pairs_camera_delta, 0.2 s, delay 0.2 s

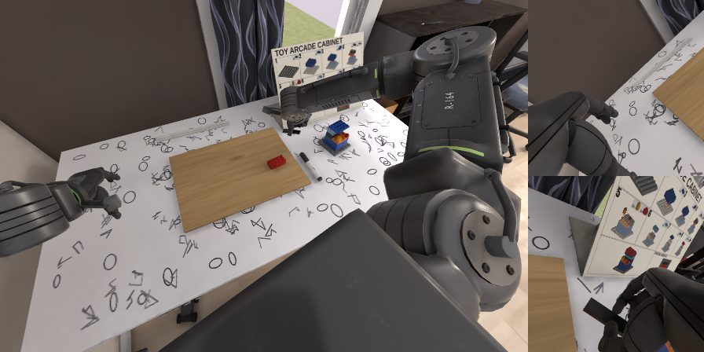R 103 -160 703, 0 58 81, 40 -75 53, 5, tips 15 26 90, 16 49 92, 5 38 54, -8 35 48, -18 35 44. L -335 44 436, -7 44 90, 39 84 -38, 81, tips 12 8 104, 20 -86 105, 5 -87 105, -9 -34 55, -18 -33 50. Base. Head -33 55. Camera 1286, 0 -58 -82

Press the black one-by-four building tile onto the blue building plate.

R: position x=+32 y=-14 z=-4 rotation rx=+0.2 ry=-9.7 rz=-13.9 grip=-5 thumb thumb_x=+1 thumb_y=+4 thumb_z=-1 index index_x=+0 index_y=-5 index_z=-3 middle middle_x=+0 middle_y=+0 middle_z=+0 ring ring_x=+0 ring_y=-1 ring_z=+0 little little_x=+0 little_y=+0 little_z=+0 | L: position x=+0 y=+0 z=+0 thumb thumb_x=+0 thumb_y=+0 thumb_z=+0 index index_x=+0 index_y=+1 index_z=+0 middle middle_x=+0 middle_y=+0 middle_z=+0 ring ring_x=+0 ring_y=+0 ring_z=+0 little little_x=+0 little_y=+0 little_z=+0 | base forward=+0 left=+0 turn_left=+0.0
